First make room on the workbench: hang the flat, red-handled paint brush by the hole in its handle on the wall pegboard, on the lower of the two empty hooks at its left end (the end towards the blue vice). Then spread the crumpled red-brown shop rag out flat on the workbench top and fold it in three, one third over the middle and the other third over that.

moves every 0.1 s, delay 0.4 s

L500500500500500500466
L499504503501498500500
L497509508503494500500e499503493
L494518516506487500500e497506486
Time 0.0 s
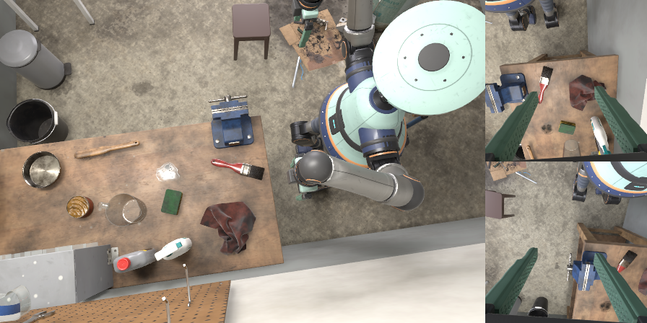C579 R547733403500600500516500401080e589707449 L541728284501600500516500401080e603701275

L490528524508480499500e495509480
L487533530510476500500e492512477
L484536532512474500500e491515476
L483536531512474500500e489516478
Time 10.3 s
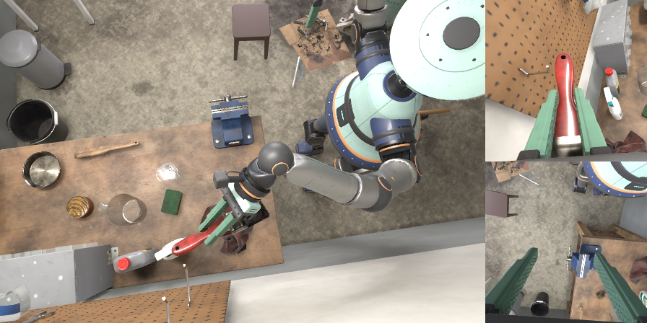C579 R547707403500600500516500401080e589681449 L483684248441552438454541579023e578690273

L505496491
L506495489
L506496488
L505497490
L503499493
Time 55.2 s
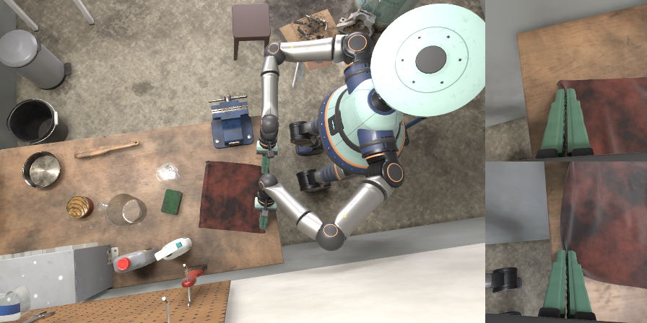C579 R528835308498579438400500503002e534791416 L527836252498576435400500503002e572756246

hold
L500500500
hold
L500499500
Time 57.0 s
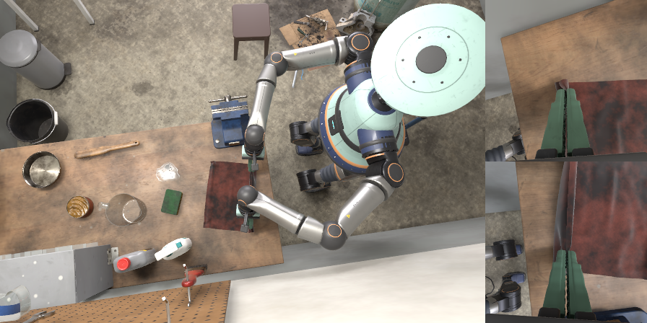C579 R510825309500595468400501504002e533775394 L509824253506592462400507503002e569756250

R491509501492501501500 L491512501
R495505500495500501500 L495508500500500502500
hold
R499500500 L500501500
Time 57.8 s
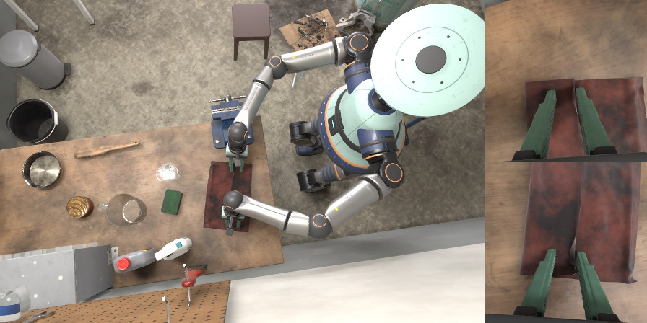C579 R498833310498591458400500505039e533781398 L496835254499594466400500505038e564761255

R479497501 L479496502
R479491501500500500489 L479489502500501500489
R482484502499501500500 L482480501498503501500
R483479502498503501500 L484476502496506501500
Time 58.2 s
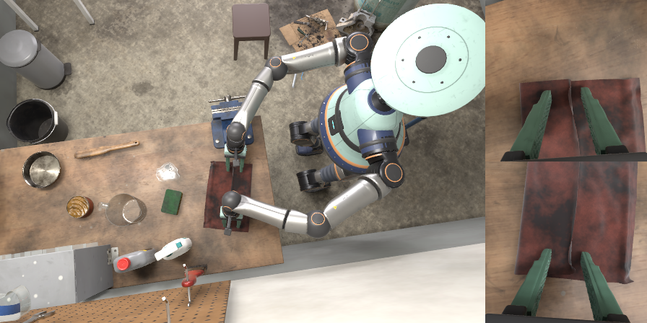C579 R494834310498591458400500505042e534782395 L493836254499594466400500505042e560763259

R482480502495506501500 L480476504493511502500
R481483502493509501500 L477480504489517503500
R479486503492510502500 L475485505487520504500
R480488503492510502500 L476488506487520504500
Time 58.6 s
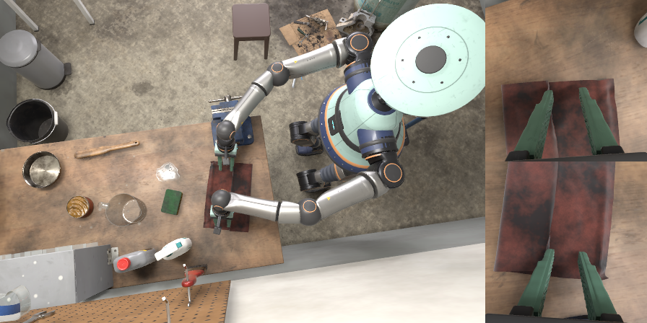C579 R486829310498590457400500506031e535777389 L484830255497594465400500508031e556763268

R485492502493508501500 L481491505490516503500
R490495502495505501500 L488494503494510502500
R495497500 L495497501497505501500
R498499500499501500500 L498499500
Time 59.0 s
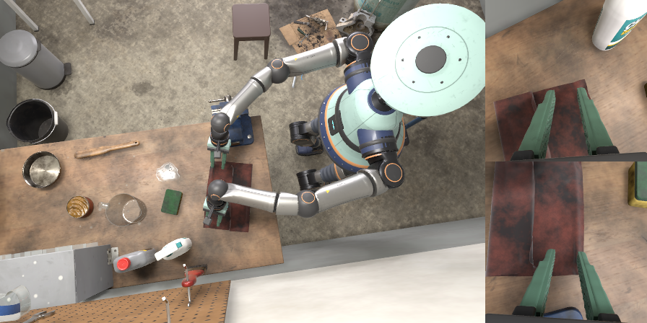C579 R477821311490585449402499519031e534776393 L474822257483587453406499533031e554761273

hold
hold
R500508500 L500508500
R500516500 L500516500
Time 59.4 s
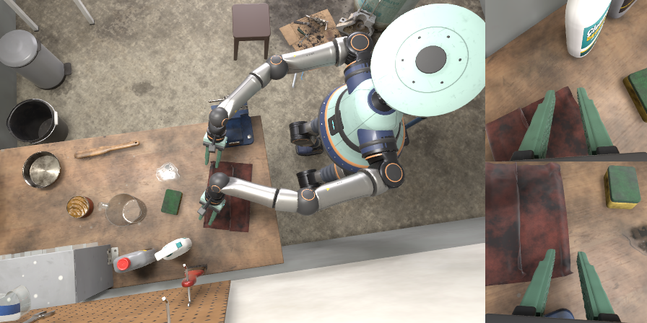C579 R474819312485582444403500525031e533777395 L470820258474582449411500546031e554760273

R500525499501501500500 L500526500
R500530499 L500531500500501500500
R500527500 L500529500
R499520500 L499523500
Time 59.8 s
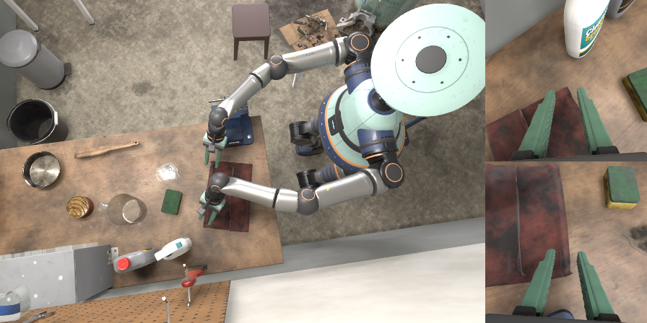C579 R474822312485582444403500526031e533779395 L470822258474582449411500546031e554762273

R500514500 L500517500
R500510500500500500469 L500514500500500500469
R500507500 L500509500
R500508501 L500507500
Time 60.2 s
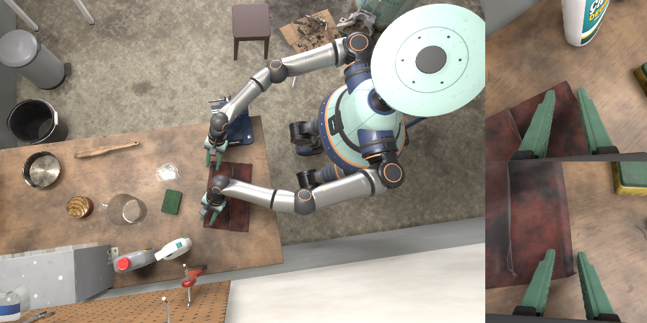C579 R473833312485582445404500526031e534784394 L470834258474582449411500546031e553768274

hold
R498508502501501500500
hold
hold
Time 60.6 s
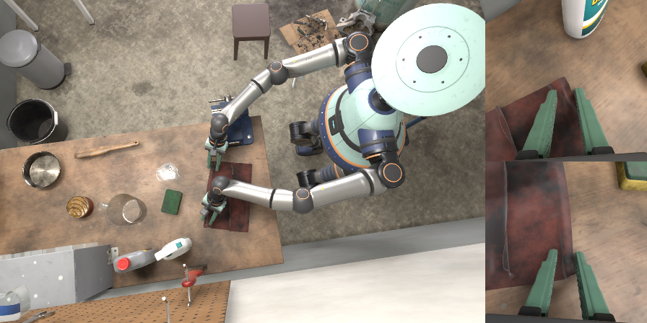C579 R474835311485582444404500526016e535785393 L470838258473582449411500546017e553770274

hold
hold
hold
R499505502503500500500 L501503500503499499500
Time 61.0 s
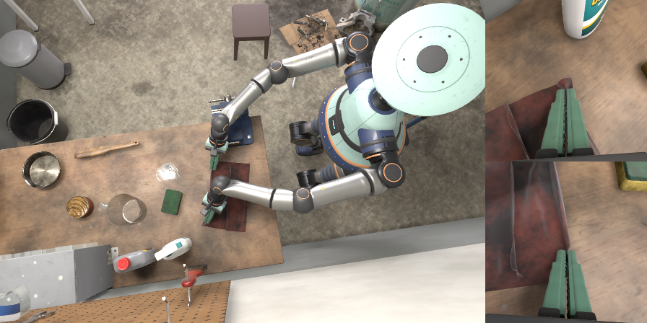C579 R474835311484581444404500527002e534785394 L470838258473581449411500546002e553770274

R501500502505500500500 L503496500505498499500
R505491501508499500500 L507485499508495499500
R511480500509498500500 L512474499511491500500
R517474499510496501500 L517471498513487501500
R521476499511494500500 L522474498513484502500
R526481498511494500500 L527479498513481503500
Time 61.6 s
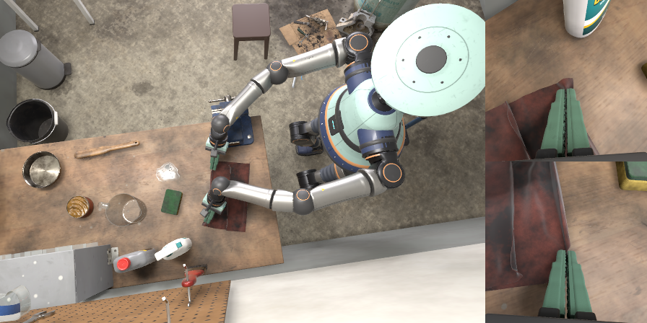C579 R474835312484584448404499526002e534783393 L471836258475584452410498544002e554767272

R530486498510494500500 L531485497512480503500
R533494498509494499500 L534493497511481503500
R534502498508494499500 L535502497509483501500e523492472
R533509498506495499500 L534510497507487499500e520496477
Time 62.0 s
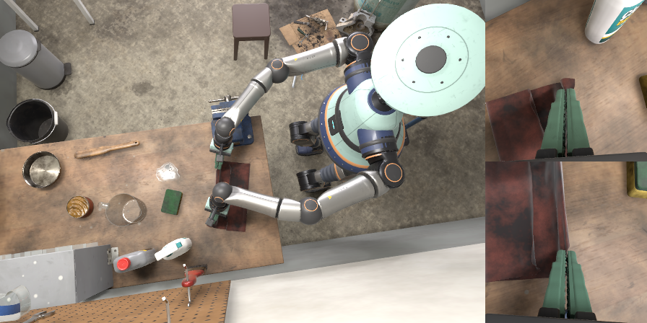C579 R482825311487591460402495519002e534774391 L478825257481591464403489524002e560759261

R530513499504497498500 L531514497504490498500
R525515499501498497500 L525517498498493495500
R520513499498499497500 L520517498493495492500
R515513500496499496500 L516517499490497490500
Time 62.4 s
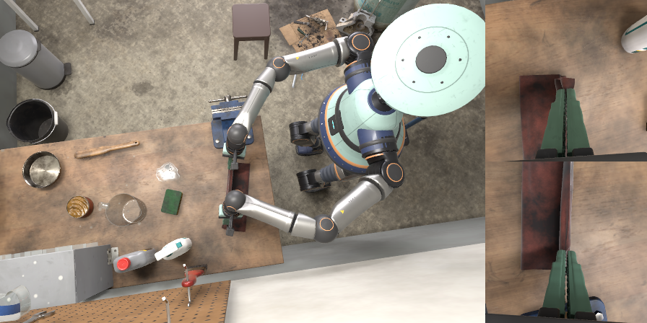C579 R496823310490595471401492510002e534772392 L493823256486596474401485496002e570756249

R512511500496499496539 L512515499489498491540
R508507499496499497500 L507510499491498493500
R504504499 L504506500495499495500
R502502500 L503503500
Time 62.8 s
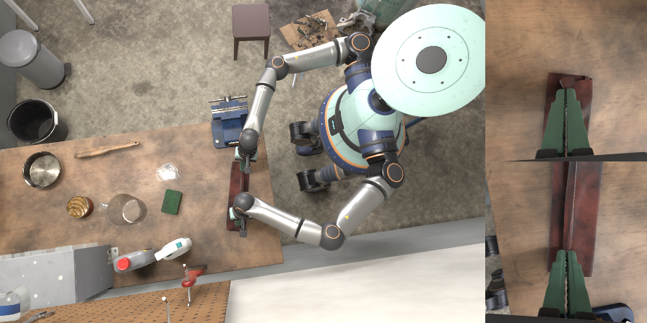C579 R507829310494595471400496507002e533776395 L504830256497595469401492487002e569757249

hold
R502501500 L502501500
R504502499 L504501500
R510503499 L510502499
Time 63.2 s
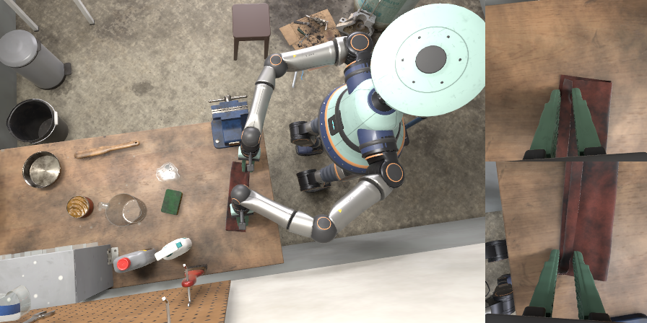C579 R509832310497594466400500507028e533778398 L507834255506591459401500486025e566758253

R517502499 L515502499
R520498499499500500500 L520498499
R521492499 L521491499
R517481499 L518478499
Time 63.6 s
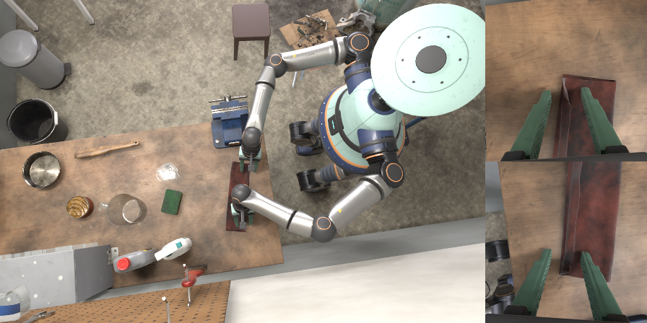C579 R511833309497594466400500506041e533779398 L508834255506591459401500486042e567758251

R512471499501500499500 L513467499
R508461500503500499500 L508458500502500500500
R505454501504500499500 L505452501504500500500e513479497
R503450501504500500500 L504450501505500500500e512479499
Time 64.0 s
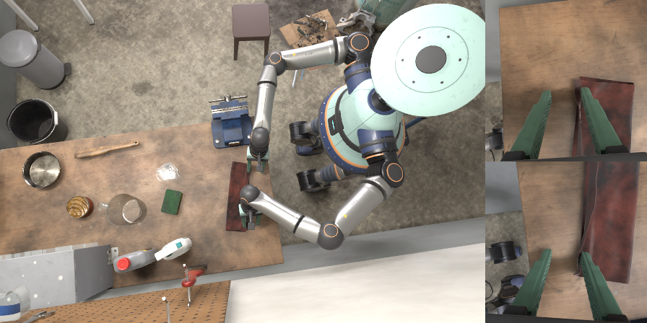C579 R519831309497594466400499507041e532777400 L517832255506591459401500486042e573755246

R502453502503500500500 L503453502504500500500e509482501
R501465501502500500500 L502465501503499500500
R500477500502500499500 L501477501502499500500
R500489500 L500489500
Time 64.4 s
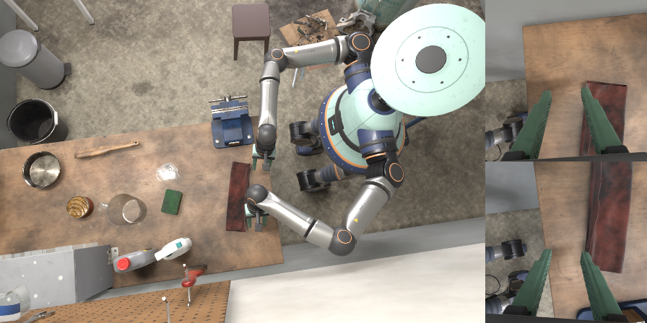C579 R522813309498595470400500507041e533766397 L520813255505592462401500486042e579746244

hold
hold
hold
hold
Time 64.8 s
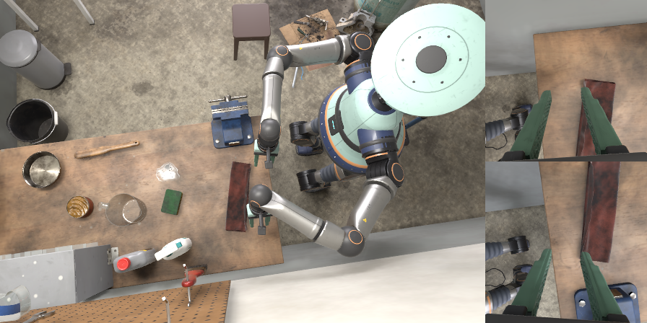C579 R523799309499596473400500506041e534759394 L520799255505594466401500485042e581743244

hold
hold
hold
hold
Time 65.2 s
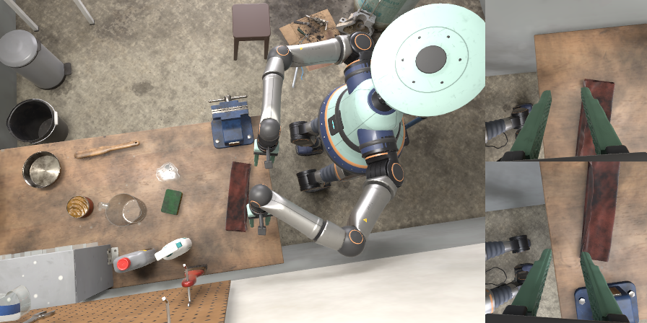C579 R523799310499596473400501506041e534759394 L520799255505594466401500485042e581743244

hold
hold
hold
hold
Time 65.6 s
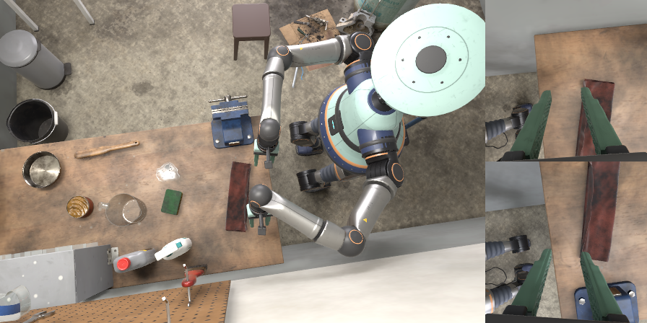C579 R523799310499596473400501507041e534759394 L520799255505594466401500485042e581743244

done
